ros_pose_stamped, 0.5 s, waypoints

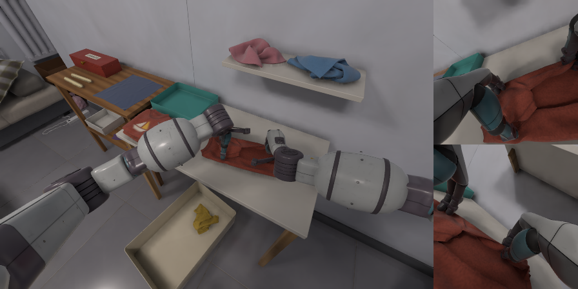R 779 -101 775, 42 2 -91, 91 4 42, 0, tips 21 49 154, 30 66 156, 6 62 154. L 751 98 769, -9 -1 -100, -99 -13 9, 102, tips 21 1 153, 30 -122 154, 5 -121 154. Base. Head 12 48. Camera 215 16 1382, 66 14 -74, 21 -98 0
right_pose: {position: {x: 0.7788, y: -0.1006, z: 0.7750}, orientation: {x: 0.675, y: 0.705, z: 0.155, w: 0.151}}
right_gripper: {position: 0.0000}
right_thumb: {thumb_x: 0.0209, thumb_y: 0.0494, thumb_z: 0.1544}
right_index: {index_x: 0.0298, index_y: 0.0663, index_z: 0.1559}
right_middle: {middle_x: 0.0056, middle_y: 0.0623, middle_z: 0.1537}
left_pose: {position: {x: 0.7511, y: 0.0976, z: 0.7686}, orientation: {x: 0.753, y: -0.657, z: -0.029, w: 0.035}}
left_gripper: {position: 0.1016}
left_thumb: {thumb_x: 0.0209, thumb_y: 0.0007, thumb_z: 0.1529}
left_index: {index_x: 0.0299, index_y: -0.1221, index_z: 0.1542}
left_middle: {middle_x: 0.0054, middle_y: -0.1206, middle_z: 0.1544}
base: {forward: 0.0000, left: 0.0000, turn_left: 0.000}
head: {pan: 0.209, tilt: 0.837}

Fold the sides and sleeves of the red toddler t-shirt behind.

right_pose: {position: {x: 0.7790, y: -0.1005, z: 0.7749}, orientation: {x: 0.675, y: 0.705, z: 0.155, w: 0.151}}
right_gripper: {position: 0.0138}
right_thumb: {thumb_x: 0.0216, thumb_y: 0.0397, thumb_z: 0.1532}
right_index: {index_x: 0.0300, index_y: 0.0759, index_z: 0.1547}
right_middle: {middle_x: 0.0060, middle_y: 0.0761, middle_z: 0.1549}
left_pose: {position: {x: 0.7511, y: 0.0978, z: 0.7661}, orientation: {x: 0.752, y: -0.657, z: -0.032, w: 0.038}}
left_gripper: {position: 0.0971}
left_thumb: {thumb_x: 0.0210, thumb_y: 0.0005, thumb_z: 0.1530}
left_index: {index_x: 0.0299, index_y: -0.1155, index_z: 0.1546}
left_middle: {middle_x: 0.0060, middle_y: -0.1177, middle_z: 0.1547}
base: {forward: 0.0002, left: 0.0000, turn_left: 0.000}
head: {pan: 0.209, tilt: 0.838}
